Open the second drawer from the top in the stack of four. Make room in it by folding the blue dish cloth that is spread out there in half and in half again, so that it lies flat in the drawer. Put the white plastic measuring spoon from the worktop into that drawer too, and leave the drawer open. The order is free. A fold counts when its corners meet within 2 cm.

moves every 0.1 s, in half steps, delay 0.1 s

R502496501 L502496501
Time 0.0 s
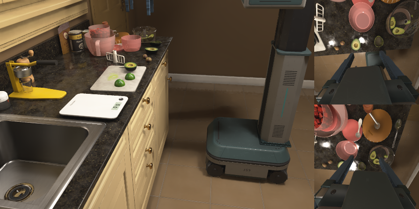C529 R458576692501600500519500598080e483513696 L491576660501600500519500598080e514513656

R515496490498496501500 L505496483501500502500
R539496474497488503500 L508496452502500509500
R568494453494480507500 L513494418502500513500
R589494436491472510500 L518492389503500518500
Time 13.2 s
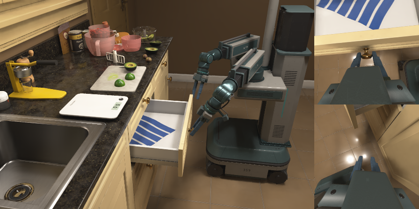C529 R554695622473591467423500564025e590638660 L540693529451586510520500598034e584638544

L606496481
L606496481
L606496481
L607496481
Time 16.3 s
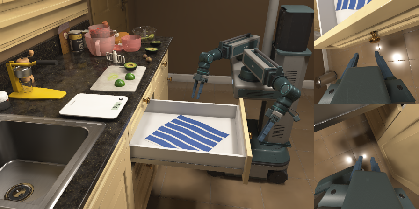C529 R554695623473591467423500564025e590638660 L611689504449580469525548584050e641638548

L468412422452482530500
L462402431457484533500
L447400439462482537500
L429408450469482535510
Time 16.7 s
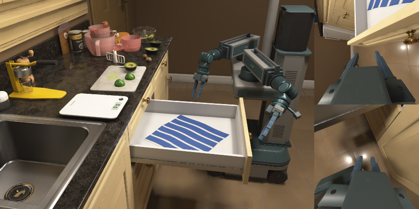C529 R554695623473591467423500564025e590638660 L605672488442554439505577564050e640638550

L403436470480482525500
L383468487492484512500
L374502505505484504500
L377526514515486498500
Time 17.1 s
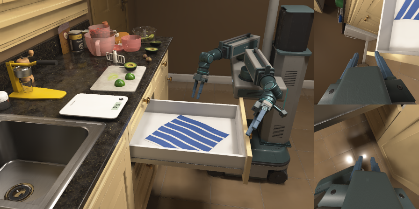C529 R554695623473591468423500564025e590638660 L586660480443534425484585551053e625638551

L386540521526486497500
L393552525534484499500
L404560528543482504500
L417562528549480510500
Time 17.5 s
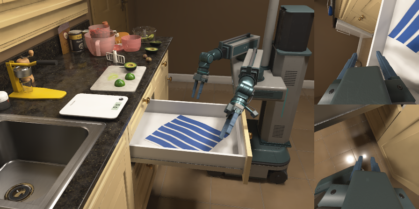C529 R554695623473591468423500564025e590638660 L561669484452548426479575563060e601638552

L432560526552478513500
L443554525552478515500
L452548523552478515500
L458544523550476513500
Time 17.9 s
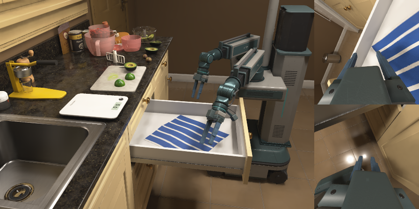C529 R554695623473591468423500564025e590638660 L546682489458569441462546580060e585638547

L460542522551474511500
L462538522550474508500
L470528518540478505500
L482516513529486502500
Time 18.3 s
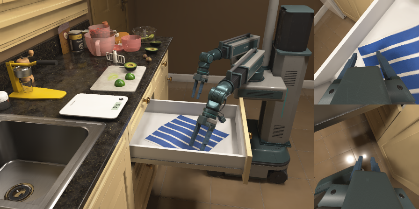C529 R554695623473591467423500564025e590638660 L537691493461583461444512582060e575638538

L491506508516492503500
hold
hold
hold
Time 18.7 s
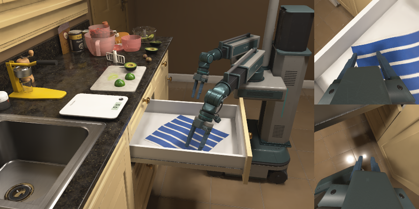C529 R554695623473591467423500564025e590638660 L534693495462588470438500578060e571638534

hold
L500508500507500490500
L500520500514500481500
L498524499520500475500
L501522502520500475500
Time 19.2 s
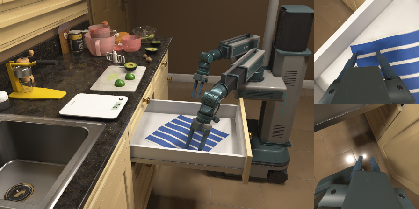C529 R554695623473591467423500564025e590638660 L534697495470592476438500578060e568638531

L501512502514500481500
hold
hold
L502498501
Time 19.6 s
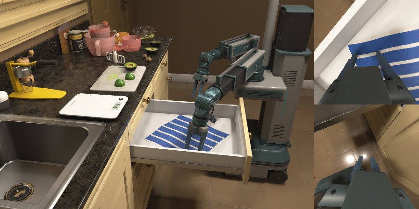C529 R554695623473591467423500564025e590638660 L534699495480597484438500578060e560638525

hold
L502500501504500495500
L502504501507500492500
hold
L502504501503500497500
hold
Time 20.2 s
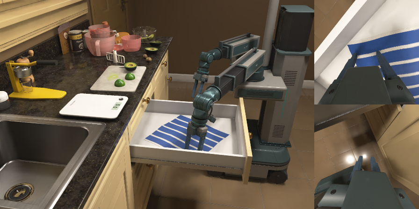C529 R554695623473591467423500564025e590638660 L534699495483598487438500578060e558638523

L502502501501500498500
hold
L513502498501494498500
L529502494501486498500
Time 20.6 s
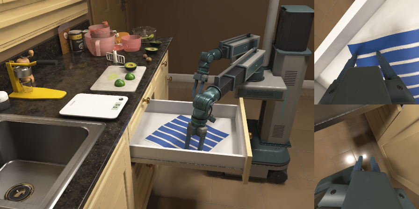C529 R554695623473591467423500564025e590638660 L534699495484598487437500578060e558638522

L547502489501478498500
L560502488501472498500
L489502501500504500500
hold
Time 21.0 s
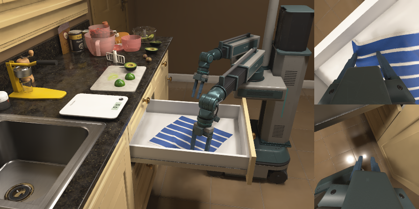C529 R554695623473591467423500564025e589638660 L541699493485598484428500569060e564638523

hold
hold
hold
L498496501494500507500
L498490501487504515500
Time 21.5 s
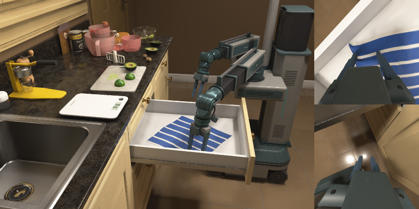C529 R554695623473591467423500564025e590638660 L538699494484598485433500574060e561638523

L492486500489518518500
L487484501492534514500
L485486500495542511500
L487486501495544509500
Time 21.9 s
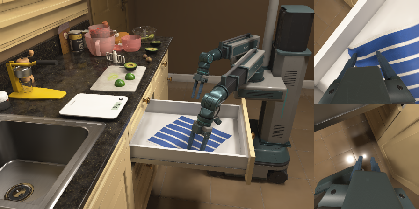C529 R554695623473591467423500564025e589639660 L535698494471594483446499584060e566639526

L489488501496536507500
L491490502496524505500
L496494501498512501500
hold
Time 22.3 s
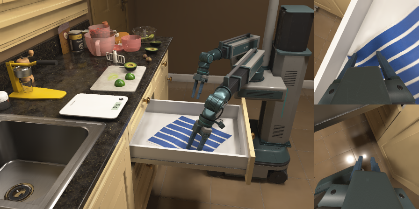C529 R554695623473591467423500564025e590638660 L533696494463592488467499594060e569638522

hold
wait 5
R502502501 L501498502
R502510501e500512500 L501508502e502512501
R499514502e500518500 L500514500e501518498
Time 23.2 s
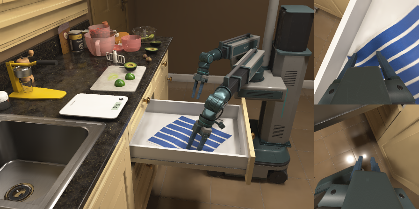C529 R554696623473591468423500564025e590639660 L533697494463592488468500595060e569639522

R499510502e500514500 L500510500e501514498
hold
hold
hold
hold
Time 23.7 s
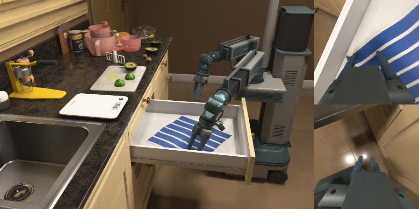C529 R554698623473591467423500564025e590641660 L533699494463592488468499595060e569641522

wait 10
L513498499500494500500
L528498496500488500500
L543498494500480500500
L552498494500474500500
L559498496500472500500
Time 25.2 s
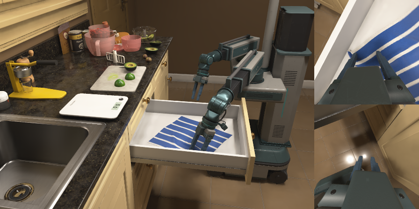C529 R554698623473591467423500564025e590641660 L538699493464592485460499592060e573641523

L561498499501470498500
L562498501501470498500
L565500506501470498500
L564500510501470498500
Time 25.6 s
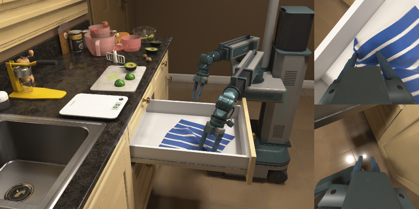C529 R554698623473591467423500564025e589641660 L549699492467592477443500582060e581641528

L561498512501470498500
L547498510500476500500
L533498508500484500500
L517498505501492498500
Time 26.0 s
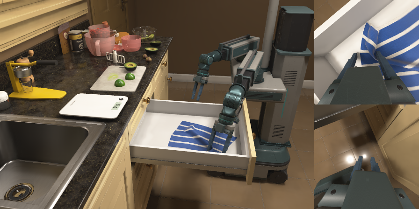C529 R554698623473591467423500564025e590641660 L561699494473592472428500569060e588641534

hold
hold
L502498501500500500500
hold
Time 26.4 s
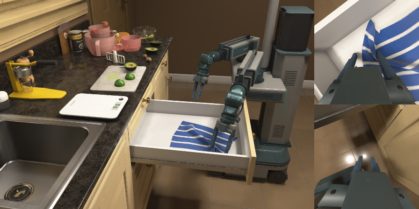C529 R554698623473591467423500564025e590641660 L563699494474592471425500566060e590641535

hold
L499492502494496500500
L499486502487490502500
L501478502481486507500
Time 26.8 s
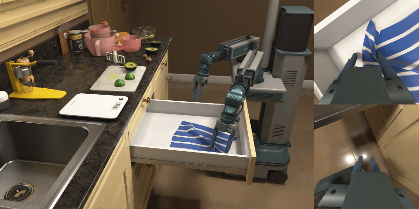C529 R554698623473591467423500564025e590641660 L563698494474591468424501564060e590641535

L500472500478484510490
L484470491478482512500
L464472479482480511500
L440482464491480510500
